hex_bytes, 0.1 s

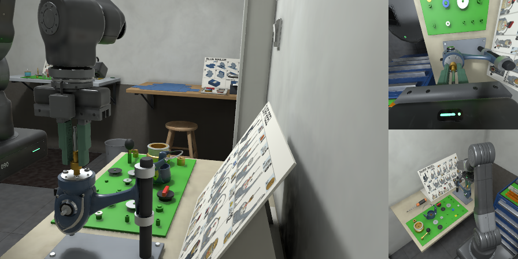R -195 194 530, 0 100 0, 99 0 -14, 18. Base. Camera 373, 1 25 97, 100 -5 0

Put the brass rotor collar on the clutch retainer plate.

80280081B800800800E44800800800
